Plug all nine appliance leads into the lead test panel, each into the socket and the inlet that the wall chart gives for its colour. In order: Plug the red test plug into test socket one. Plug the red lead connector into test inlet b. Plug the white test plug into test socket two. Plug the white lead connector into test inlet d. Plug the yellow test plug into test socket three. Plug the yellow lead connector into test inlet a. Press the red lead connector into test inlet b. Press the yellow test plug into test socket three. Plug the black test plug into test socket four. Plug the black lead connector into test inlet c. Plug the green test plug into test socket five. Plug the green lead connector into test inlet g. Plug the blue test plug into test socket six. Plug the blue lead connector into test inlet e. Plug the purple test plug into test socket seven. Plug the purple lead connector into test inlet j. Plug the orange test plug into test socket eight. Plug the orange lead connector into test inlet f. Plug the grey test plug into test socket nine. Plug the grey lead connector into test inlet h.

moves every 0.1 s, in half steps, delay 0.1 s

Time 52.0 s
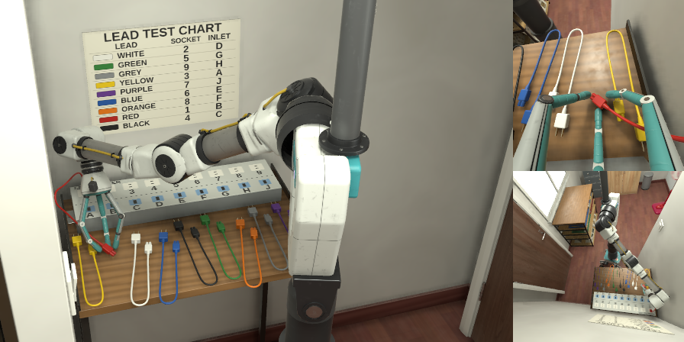C533 R413817630522585452410537523034t500476700i521511699m479512700e466731608

hold
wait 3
R508496494m499502501
hold
hold
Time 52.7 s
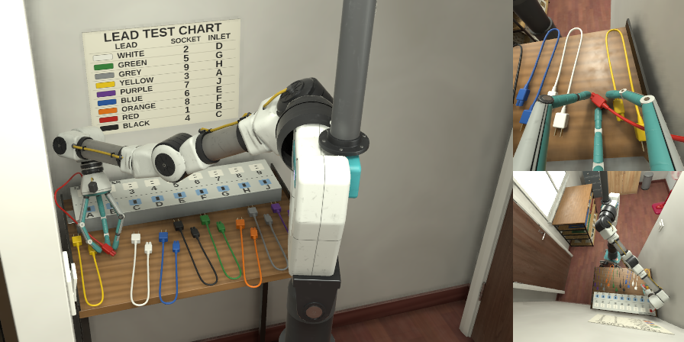C533 R413818630522585452410537524034t500476700i521511699m480511699e466730608

R506498494m498501501
hold
Rm497502501
hold
Rt500506500i495498500m504498501
Rt500511500i490495500m508495500
